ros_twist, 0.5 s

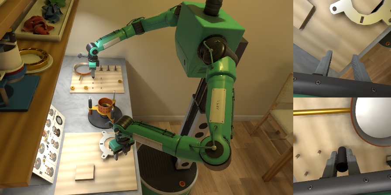R 622 -382 55, 0 0 -100, 0 -100 0, 19. L 469 383 132, 0 0 -100, -87 -50 0, 42. Base. Camera 562 965 1015, -21 -73 -65, -98 15 14

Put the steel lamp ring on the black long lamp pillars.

right_twist: {linear: {x: 0.001, y: 0.001, z: 0.020}, angular: {x: 0.00, y: 0.00, z: 0.00}}
right_gripper: {position: 0.000}
left_twist: {linear: {x: 0.000, y: 0.000, z: 0.000}, angular: {x: 0.00, y: 0.00, z: 0.00}}
left_gripper: {position: 0.042}
cmd_vel: {linear: {x: 0.000, y: 0.000}, angular: {z: 0.000}}
